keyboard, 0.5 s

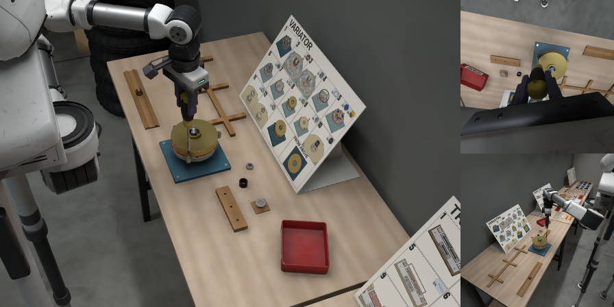R -81 891 1019, 0 100 0, -68 0 73, 31. Base. Camera 1982, 2 72 70, 100 -3 0

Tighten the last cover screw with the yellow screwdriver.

> d2 f8 w1 q44 x31
